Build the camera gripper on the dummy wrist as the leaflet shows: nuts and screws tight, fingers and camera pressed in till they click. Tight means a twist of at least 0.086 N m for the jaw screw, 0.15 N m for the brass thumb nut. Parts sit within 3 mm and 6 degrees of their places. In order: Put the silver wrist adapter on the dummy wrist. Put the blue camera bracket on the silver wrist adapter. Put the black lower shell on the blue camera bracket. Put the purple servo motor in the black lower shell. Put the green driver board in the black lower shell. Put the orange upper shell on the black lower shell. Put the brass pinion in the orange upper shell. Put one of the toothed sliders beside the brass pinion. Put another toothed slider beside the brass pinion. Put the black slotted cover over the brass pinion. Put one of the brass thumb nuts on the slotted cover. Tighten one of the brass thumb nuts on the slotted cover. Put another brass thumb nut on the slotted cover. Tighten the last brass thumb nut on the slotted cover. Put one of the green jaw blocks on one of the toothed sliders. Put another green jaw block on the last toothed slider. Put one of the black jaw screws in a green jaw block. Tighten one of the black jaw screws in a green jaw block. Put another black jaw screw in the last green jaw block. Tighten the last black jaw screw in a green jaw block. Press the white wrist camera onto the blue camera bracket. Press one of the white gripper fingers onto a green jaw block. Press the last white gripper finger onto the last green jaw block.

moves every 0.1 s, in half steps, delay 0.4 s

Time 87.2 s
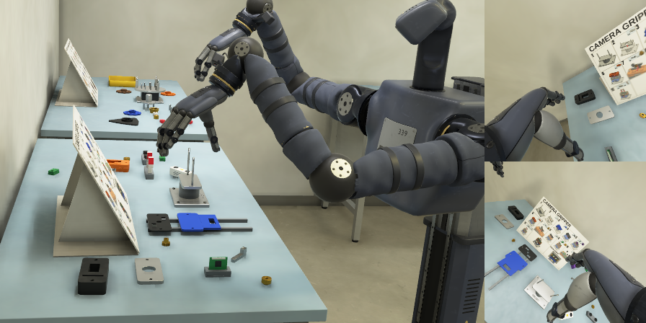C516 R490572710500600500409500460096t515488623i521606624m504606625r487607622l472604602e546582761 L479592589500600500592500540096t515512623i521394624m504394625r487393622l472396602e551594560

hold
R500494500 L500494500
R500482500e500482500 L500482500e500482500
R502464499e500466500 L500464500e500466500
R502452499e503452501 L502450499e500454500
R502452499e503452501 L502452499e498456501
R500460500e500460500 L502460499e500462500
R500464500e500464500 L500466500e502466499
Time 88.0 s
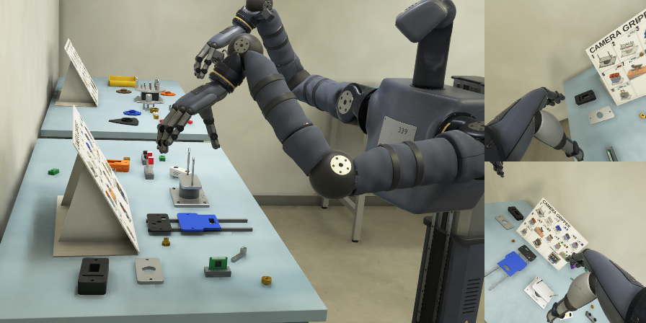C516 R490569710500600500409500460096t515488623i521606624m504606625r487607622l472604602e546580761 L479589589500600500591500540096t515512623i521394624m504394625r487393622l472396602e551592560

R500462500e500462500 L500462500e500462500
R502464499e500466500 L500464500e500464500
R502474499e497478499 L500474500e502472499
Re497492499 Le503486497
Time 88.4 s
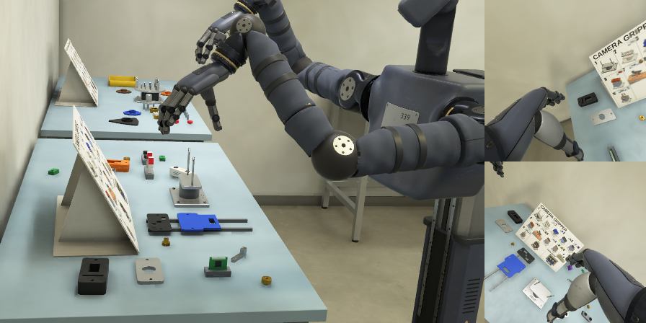C516 R490559710500600500409500460096t515488623i521606624m504606625r487607622l472604602e547570762 L479579589500600500592500540096t515512623i521394624m504394625r487393622l472396602e550583560

hold
hold
hold
hold
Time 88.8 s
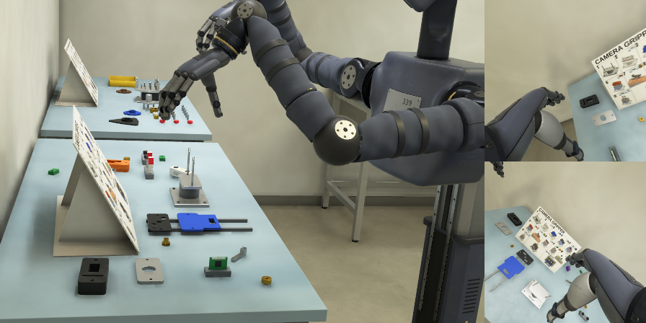C516 R490553710500600500409500460096t515488623i521606624m504606625r487607622l472604602e547563762 L479573589500600500592500540096t515512623i521394624m504394625r487393622l472396602e551575560

B500500499
B501500493
R500498500 B503500484
B506500474
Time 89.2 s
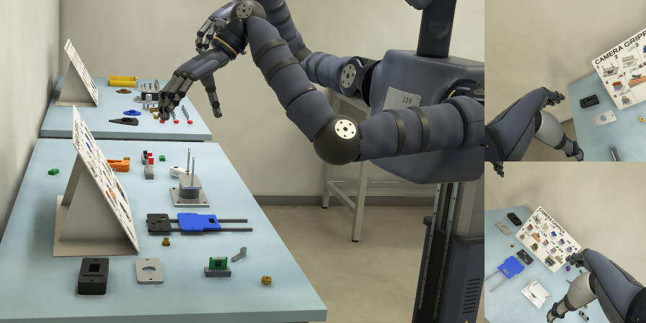C516 R490553710500600500409500460096t515488623i521606624m504606625r487607622l472604602e546563761 L479573589500600500592500540096t515512623i521394624m504394625r487393622l472396602e551575560

R499500503 L499500503 B508500465
B509500456
R501500502 L499500503 B511499448
R503500503 B513499441
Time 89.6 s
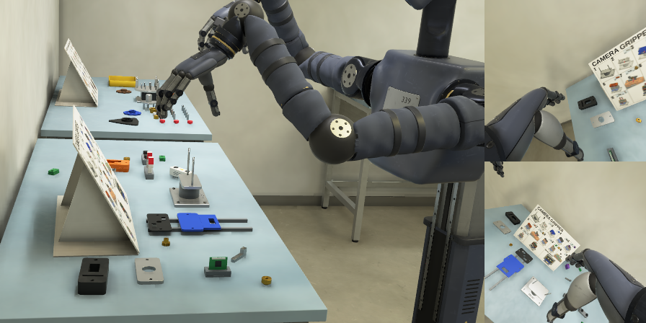C516 R491553713500600500407500462096t515488623i521606624m504606625r487607622l472604602e548563763 L477573593500600500593500538096t515512623i521394624m504394625r487393622l472396602e549575561

L502498504 B514499436
B515499431
B516499425
B516499421
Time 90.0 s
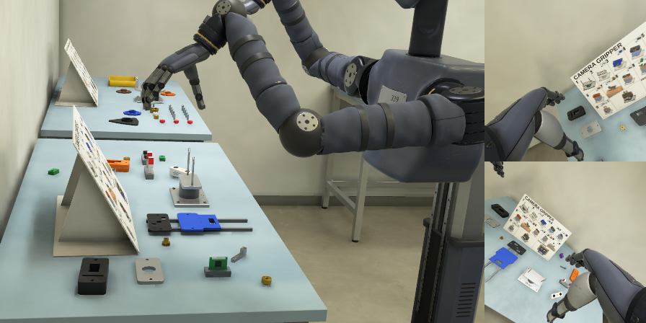C516 R498553729500600500403500476096t515488623i521606624m504606625r487607622l472604602e560563770 L467573612500600500597500524096t515512623i521394624m504394625r487393622l472396602e535575569

L501500502 B517499419
R503498501 B518499418
B518498417
R500500500 B517498418
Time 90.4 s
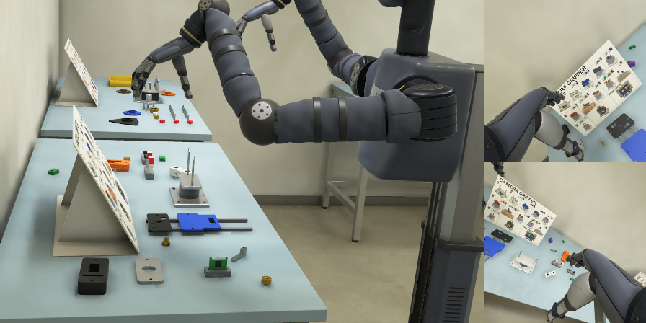C516 R513553752500600500400500497096t515488623i521606624m504606625r487607622l472604602e581564778 L458573644500600500600500503096t515512623i521394624m504394625r487393622l472396602e516575587

B517499421
B516499425
B515499427
B514499432
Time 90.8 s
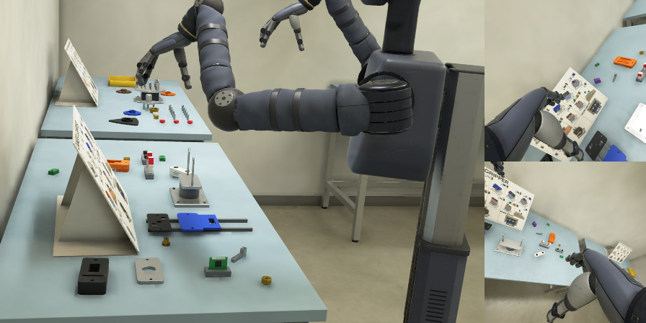C516 R536553773500600500402500521096t515488623i521606624m504606625r487607622l472604602e608564781 L456573682500600500598500479096t515512623i521394624m504394625r487393622l472396602e498575612

B513499439
B512499446
L498500496 B510499453
R497498497 B508499462
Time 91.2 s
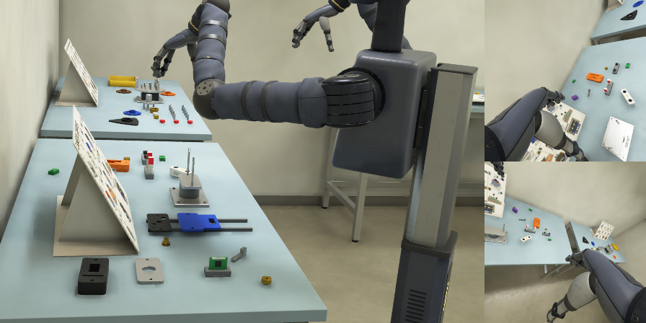C516 R560553787500600500409500542096t515488623i521606624m504606625r487607622l472604602e633564779 L462573716500600500591500458096t515512623i521394624m504394625r487393622l472396602e488575639

L498498496 B506499471
L498498496 B505499480
B503500489
R497500499 L498500496
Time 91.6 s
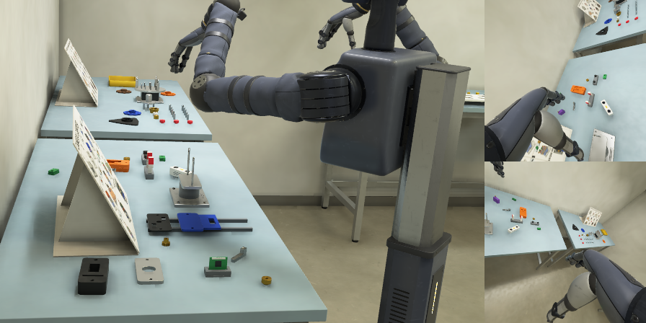C516 R579553793500600500417500556096t515488623i521606624m504606625r487607622l472604602e651564773 L471573738500600500583500444096t515512623i521394624m504394625r487393622l472396602e484575660

L498500496
hold
hold
hold
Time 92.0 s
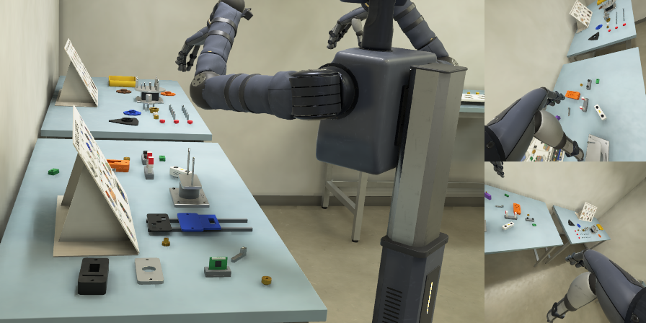C516 R585553795500600500420500560096t515488623i521606624m504606625r487607622l472604602e657563770 L474573745500600500580500440096t515512623i521394624m504394625r487393622l472396602e484575668

hold
hold
hold
hold
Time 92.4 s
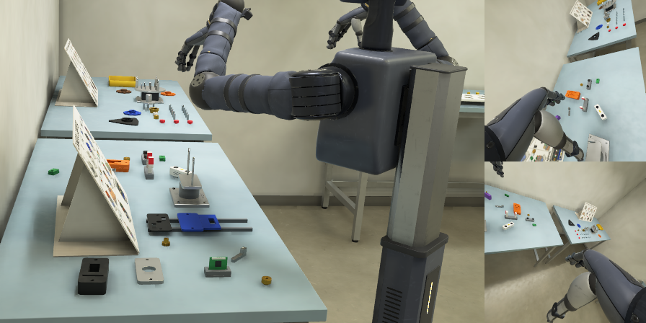C516 R585553794500600500420500560096t515488623i521606624m504606625r487607622l472604602e657563770 L474573745500600500580500440096t515512623i521394624m504394625r487393622l472396602e483575668

Lr500502500
Li501500500m501500500r500520501l501508504
Li502500500r501552487l503537506
Lm502500500r502563458l507561486
Li502500500r502543447l506555457
Lr502515460l504527453
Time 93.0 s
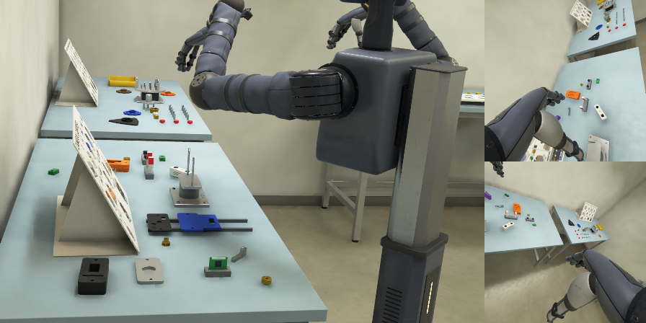C516 R585553794500600500420500560096t515488623i521606624m504606625r487607622l472604602e657563770 L474573745500600500580500440096t515512623i521394624m504394625r487395622l472396602e483575668

Lr501502486l501504471
Lr500500498l500499491
L499502494500502500500t500496501i500507501m500504500r500500497l501500497
L495516463500516500500t500488501i500515501m500512500e463514455
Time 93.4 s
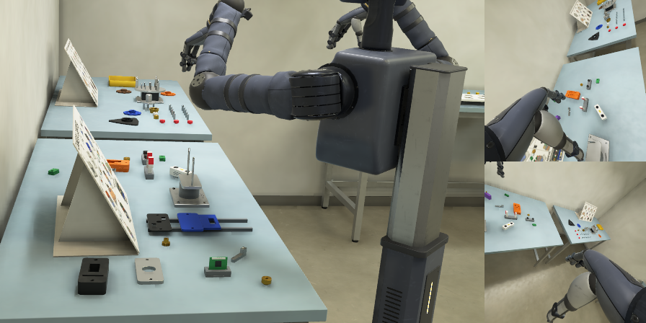C516 R585553794500600500420500560096t515488623i521606624m504606625r487607622l472604602e657563770 L474573745500600500580500440096t515512623i523395624m506394625r489460576l479461578e483575668

L490534426500532500500t500489501i500514501m500512500l500500499e431526405
L484546396500542500500t500487500i500511500m500512500e417526368
L484554381501548497500t500488500i500510500m500512500e424524348
L487556377499550498500t500489500i500504500m500511500e447542346
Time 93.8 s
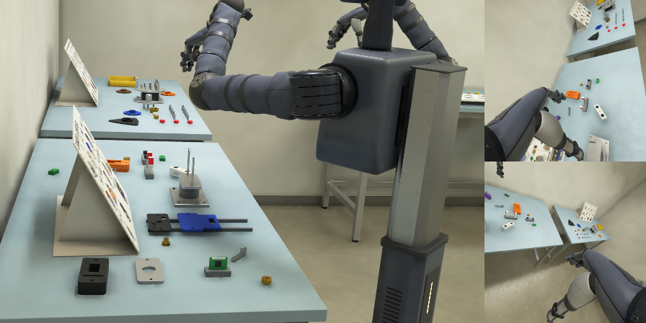C516 R585553795500600500420500560096t515488623i521606624m504606625r487607622l472604602e657563770 L475573744500600500579500438096t515510624i524399625m506396625r490460568l479461560e483575667

L490556380499550498500t500494500i500504500m500505500e473554355
L490554385499550498500t500499500i500501500
L489556383499550498500t500493500i500505500m500502500r500500498l500500499
L486554380499550498500t500499500i500501500r500500499l501500500
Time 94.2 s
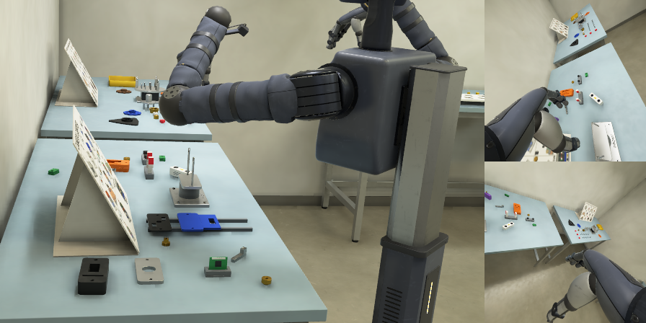C516 R584553794500600500420500560096t515488623i521606624m504606625r487607622l472604602e657563770 L472584722500600501556501417065t515494624i524415626m506412625r490460567l479461560e468580642

L486554380499552498500t500494500i500503500m500504500r500500499l500500499e526534363
L486554380500552500500t500502500i500499500m500501500r500500501l500500501e537524367
L488556381500550500500e544508368
L489554383499550498500m500499500
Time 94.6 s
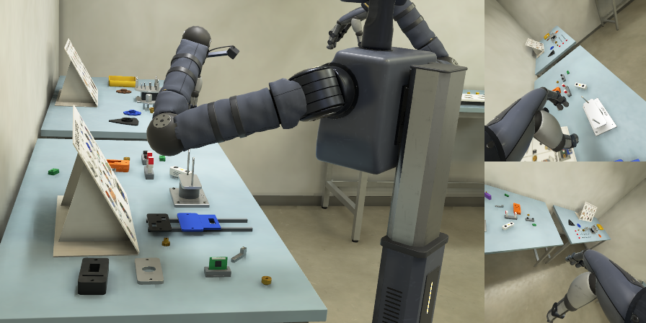C516 R585553795500600500420500560096t515488623i521606624m504606625r487607622l472604602e657563770 L470595697500600501523501403055t515488624i524418626m506417625r490460566l479461559e466591612

L489554383499550498500
L486554382500550500500
L484556381500550500500
L486556380499552498500
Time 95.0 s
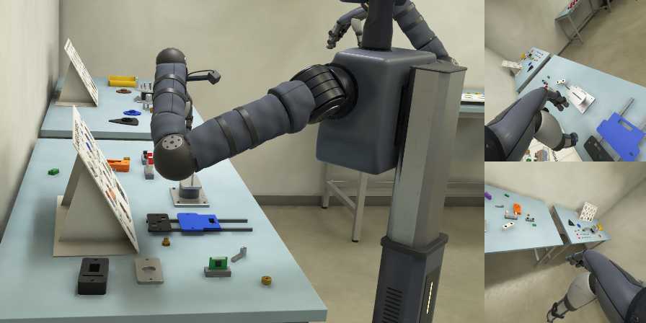C516 R585553794500600500420500560096t515488623i521606624m504606625r487607622l472604602e657563770 L468607672500600501486501401054t515488624i524418626m506418625r490460566l479461560e473596583

L486554382499552498500
L486554382500550500500
L486554382498550501500
L488554381498550501500e509416476
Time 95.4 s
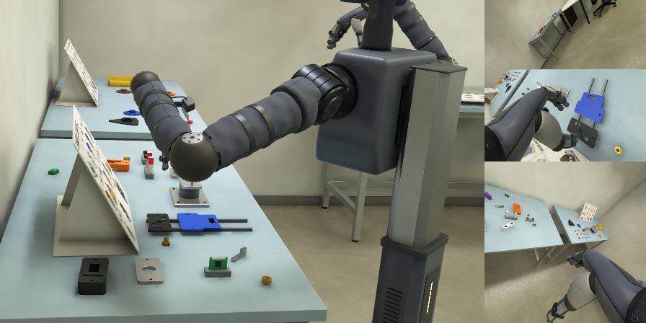C516 R585553794500600500420500560096t515488623i521606624m504606625r487607622l472604602e657563770 L465618647501600501451501413055t515488624i524418626m506418625r490460566l479461560e484589561

L486556382500552500500e495404493
L486554382499552498500e492420506
Re501500502 L487552384498548501500e495458504
L491552402498542501500e500492500
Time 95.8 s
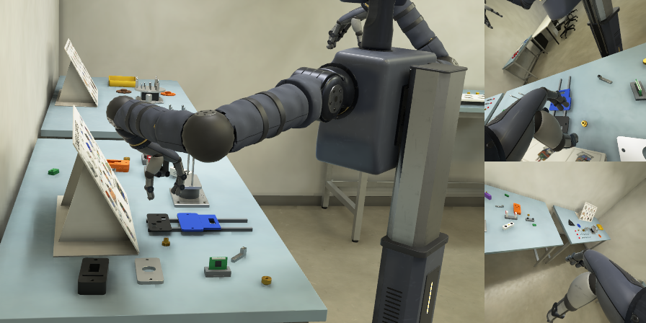C516 R585553794500600500420500560096t515488623i521606624m504606625r487607622l472604602e657563770 L463630622501600501423502436056t515488624i524418626m506418625r490460566l479461560e490575550

L494550424498532501500e502522499
L498544455497518499500
L498532486
L500520500
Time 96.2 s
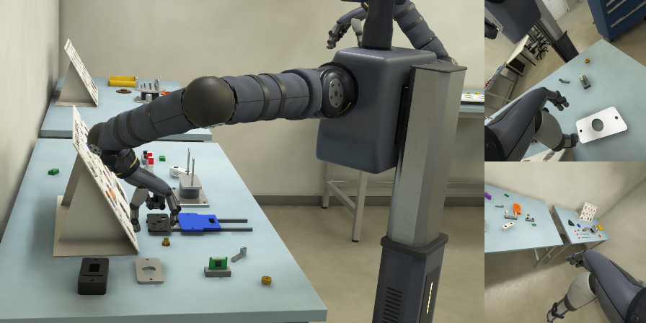C516 R585553795500600500420500560096t515488623i521606624m504606625r487607622l472604602e657563770 L461641598501600501405502467056t515488624i524418626m506418625r490460567l479461560e490560549

L501506502
hold
hold
hold
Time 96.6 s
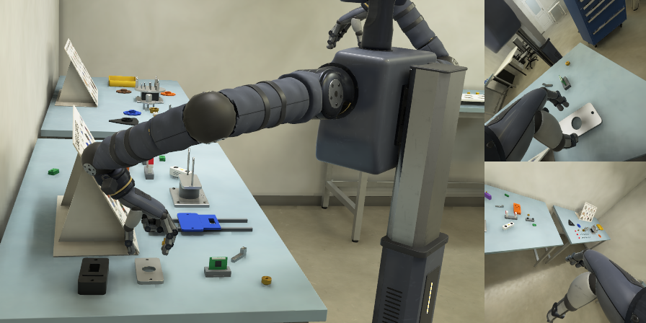C516 R585553794500600500420500560096t515488623i521606624m504606625r487607622l472604602e657563770 L460650590502600501402502479056t515488624i524418626m506418625r490460567l479461560e490566549

L501516502
L503530503502500499500
L503532503
L500526500
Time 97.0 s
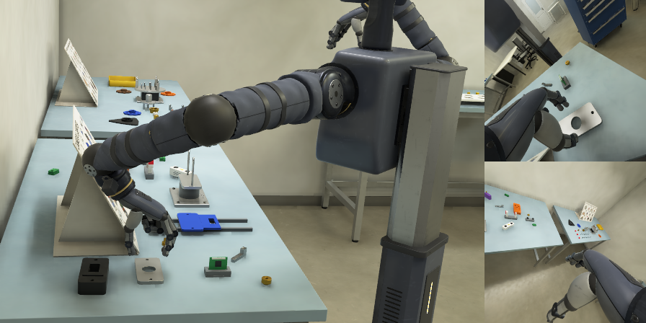C516 R585553794500600500420500560096t515488623i521606624m504606625r487607622l472604602e657563770 L460650590502600500402502478056t515488624i524418626m506418625r490460567l479461560e491568549

L500522500
L500520500
L500512500
hold
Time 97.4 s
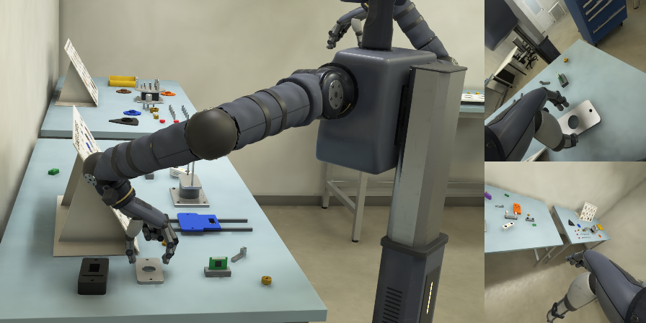C516 R585553794500600500420500560096t515488623i521606624m504606625r487607622l472604602e657563770 L461656591502600501402502478056t515488624i524418626m506418625r490460567l479461560e492574549

L500500500
hold
Lt500495500i500504500m500504500
Li500505500m500505500
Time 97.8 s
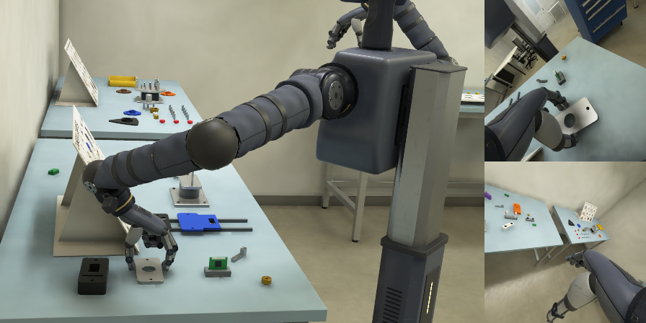C516 R585553794500600500420500560096t515488623i521606624m504606625r487607622l472604602e657563770 L461659591502600501402502478056t515488624i524418626m506418625r490460567l479461560e492579549

Lt500495500i500505500m500505500
Lt500501500i500505500m500505500
Lt500501500i500501500m500505500
Lm500505500
Lm500505500
Lt500492499i499505499m500503499r500500499l500500499
Lt501484498i499510499m500507498r500500497l501500497
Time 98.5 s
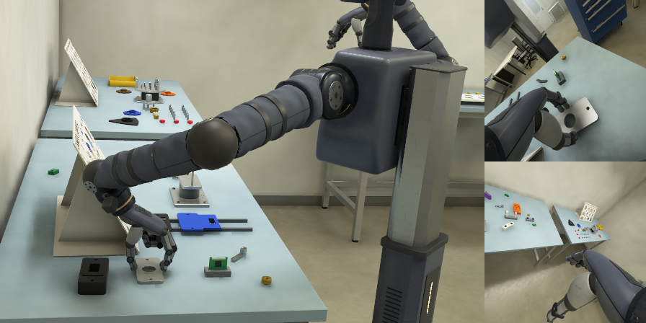C516 R585553794500600500420500560096t515488623i521606624m504606625r487607622l472604602e657563770 L461659591502600501402502478047t515485624i524424626m506423625r490460567l479461560e492579549

Lt501477496i499512498m500510497
Lr500500497l501499497
Lr500500497l501500497
Lr500500497
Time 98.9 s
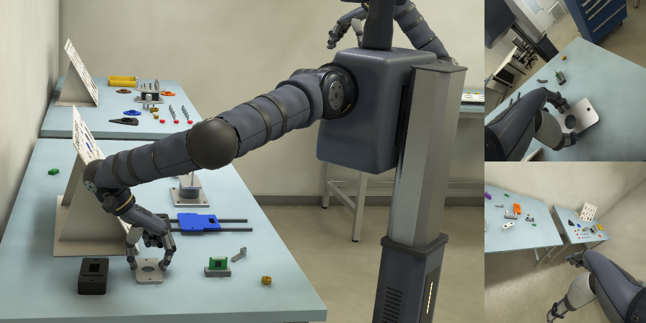C516 R585553794500600500420500560096t515488623i521606624m504606625r487607622l472604602e657563770 L461659591502600501402502478043t515484624i523426625m506426626r490460566l478461559e492579549

Lr500500497l500500498
Lr500500497l500500498
hold
Lr500499497l500499498e493490503
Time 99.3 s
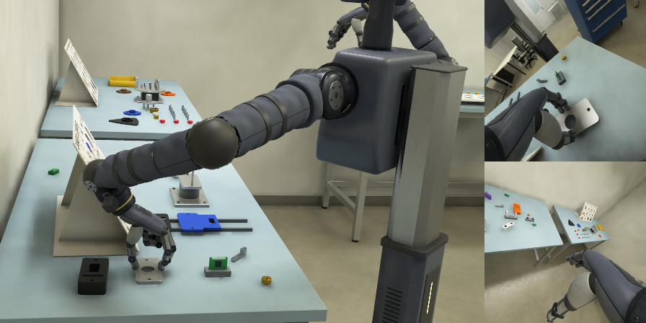C516 R585553794500600500420500560096t515488623i521606624m504606625r487607622l472604602e657563770 L461659591502600501402502478039t515481624i523428625m506425626r490460562l479461555e492578549

Le487480506
hold
Le493482503
Lr499499499l500499499
Le492488506
